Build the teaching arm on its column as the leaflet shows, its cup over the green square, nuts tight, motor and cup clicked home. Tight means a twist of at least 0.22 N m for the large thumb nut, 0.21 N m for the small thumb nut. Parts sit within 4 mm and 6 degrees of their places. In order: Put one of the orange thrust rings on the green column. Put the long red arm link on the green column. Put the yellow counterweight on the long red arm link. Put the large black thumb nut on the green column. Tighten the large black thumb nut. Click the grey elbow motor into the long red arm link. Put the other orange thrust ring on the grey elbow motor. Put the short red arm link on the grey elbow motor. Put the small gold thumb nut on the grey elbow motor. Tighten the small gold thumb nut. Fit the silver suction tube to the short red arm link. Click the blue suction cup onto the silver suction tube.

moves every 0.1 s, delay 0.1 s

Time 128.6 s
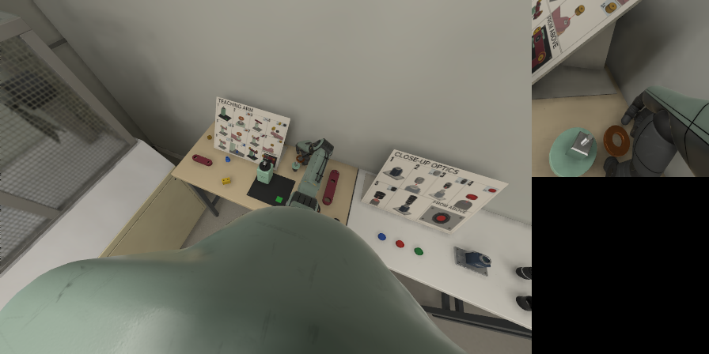C560 R552715407500600500473500596041t520515642i520598643m508553590r486548580e529643302 E516560

R500500500t499500500
hold
hold
hold
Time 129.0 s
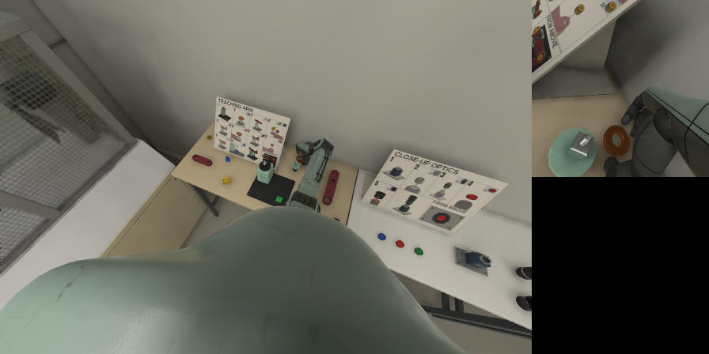C560 R552715407500600500473500596041t520515642i520598643m508553590r486548580e529643302 E516560

R499500499
hold
Rt501503495i500497495
R500499501t502505492i501495492
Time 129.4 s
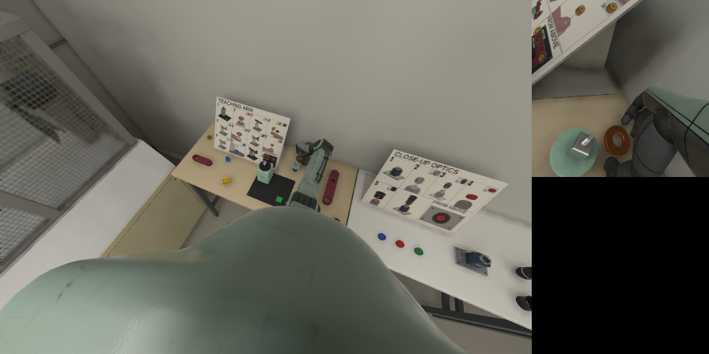C560 R552715407500600500473500596041t519515642i520598643m508553590r486548580e529643302 E516560

Rt501505492i501495492
R500500500t500505499i500495499m500500499r500500499
R500502500t500500499i500500499m499500500r501500500
R500503500t500503500i500497499m500500499r500500499
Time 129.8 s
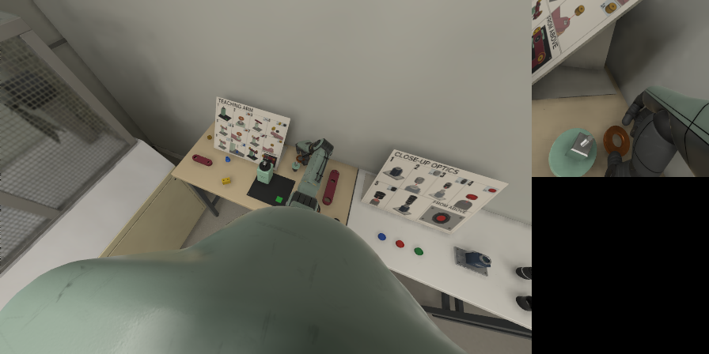C560 R552715407500600500473500596032t520521635i521591636m508553589r486548579e529643302 E516560

R500503500t501507498i501493497m500500497r500500497
R500503500t501510498i502490497m501500496r500500496
R500503500t501497498i500503499m500500501r500500501
R500504500i499506499r500500503
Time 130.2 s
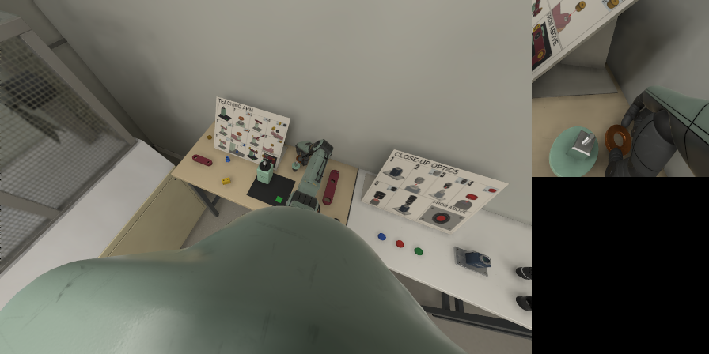C560 R552716407500600500473500596025t521525634i522586634m508553586r487548576e530643302 E516560

R500505500t500494498i499507499
Rt500497500i500503500
Rt500499500i500500501
Rt501503497i501497498
Rt501506497i501494497
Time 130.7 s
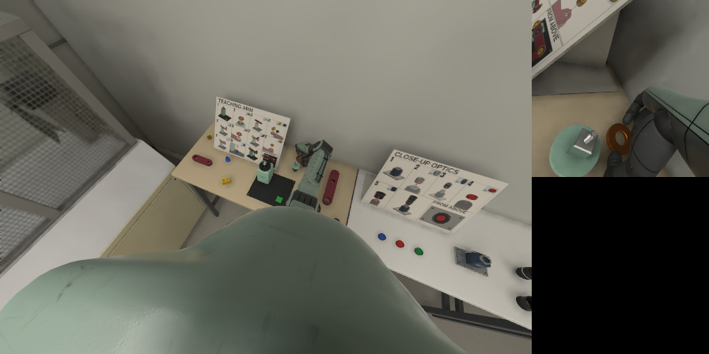C560 R552717407500600500473500596034t521520632i521593633m508553589r487548580e530642303 E516560

hold
Rt500504499i500496499
Rt499499501i500498499
Rt499505500i501493498m500500498r500500498
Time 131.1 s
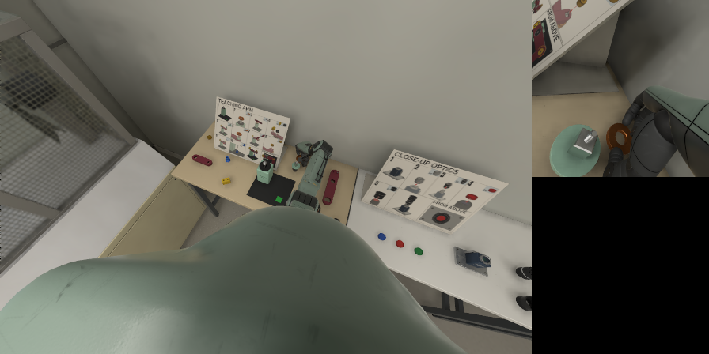C560 R552717407500600500473500596027t522524629i522588631m508553589r487548580e530642303 E516560

Rt500510499i502488496m500500496r500500496
Rt501513498i502487496
Rt501514496i502485495m500500496r500500496
Rt502515494m500500496r500500497
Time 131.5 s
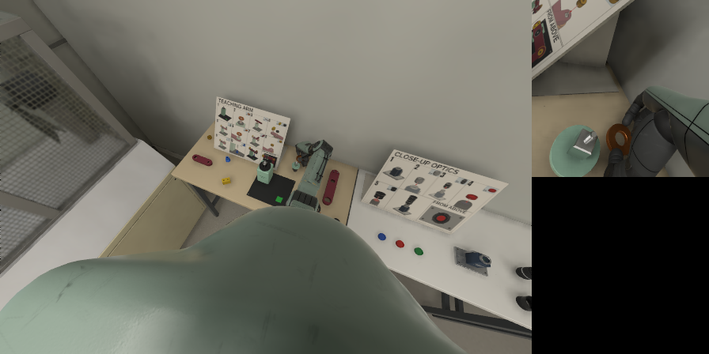C560 R552717407500600500473500596027t521524631i522587630m508553585r487549576e530642303 E516560

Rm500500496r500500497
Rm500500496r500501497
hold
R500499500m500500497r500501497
